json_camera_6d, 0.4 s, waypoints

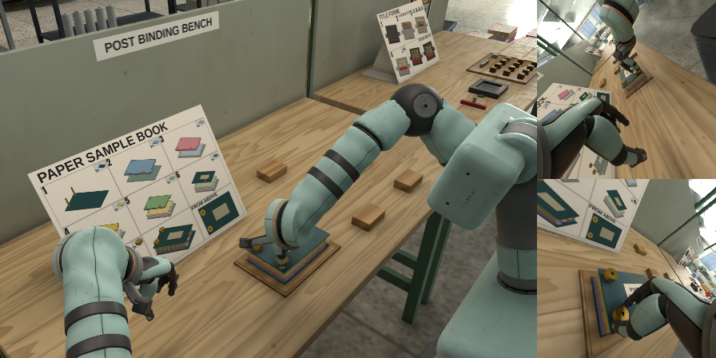R 28 166 931, -1 84 55, 6 -55 83, 11, tips 12 23 104, 13 55 105, 5 38 53. L -179 204 746, -1 83 55, -44 49 -75, 29, tips 12 -11 105, 13 -67 105, 5 -37 62. Base. Camera 711, 1 -84 -55
{"right": {"position": [0.028, 0.166, 0.931], "rotation": [-0.998, -0.041, 0.043, 0.059, -0.548, 0.834], "gripper": 0.011, "thumb": [0.012, 0.023, 0.104], "index": [0.013, 0.055, 0.105], "middle": [0.005, 0.038, 0.053]}, "left": {"position": [-0.179, 0.204, 0.746], "rotation": [0.897, 0.252, -0.364, -0.442, 0.493, -0.749], "gripper": 0.029, "thumb": [0.012, -0.011, 0.105], "index": [0.013, -0.067, 0.105], "middle": [0.005, -0.037, 0.062]}, "base": [0.000, 0.000, 0.000]}

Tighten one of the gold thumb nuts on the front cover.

{"right": {"position": [0.028, 0.166, 0.931], "rotation": [-0.968, 0.132, -0.214, -0.251, -0.535, 0.807], "gripper": 0.016, "thumb": [0.012, 0.020, 0.104], "index": [0.013, 0.059, 0.105], "middle": [0.005, 0.037, 0.053]}, "left": {"position": [-0.179, 0.204, 0.746], "rotation": [0.897, 0.252, -0.364, -0.442, 0.493, -0.749], "gripper": 0.029, "thumb": [0.012, -0.011, 0.105], "index": [0.013, -0.067, 0.105], "middle": [0.005, -0.037, 0.061]}, "base": [0.000, 0.000, 0.000]}
